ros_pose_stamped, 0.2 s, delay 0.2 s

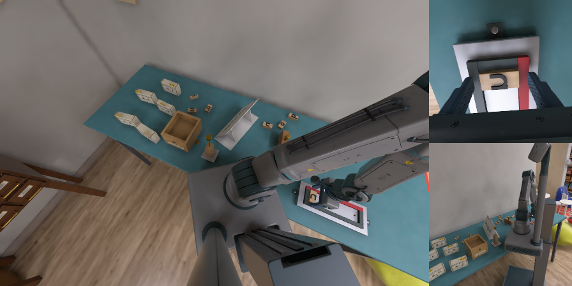R -32 -330 49, 0 0 -100, 80 -60 0, 76. Base. Head -12 63. Camera -15 136 746, 44 -9 -89, -21 -98 0
pose: {position: {x: -0.0321, y: -0.3303, z: 0.0492}, orientation: {x: 0.893, y: 0.449, z: 0.000, w: 0.001}}
gripper: {position: 0.0758}
base: {forward: 0.0000, left: 0.0000, turn_left: 0.000}
head: {pan: -0.211, tilt: 1.101}

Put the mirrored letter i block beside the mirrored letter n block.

pose: {position: {x: 0.0192, y: -0.3257, z: 0.1186}, orientation: {x: 0.865, y: 0.501, z: 0.000, w: 0.002}}
head: {pan: -0.209, tilt: 1.098}
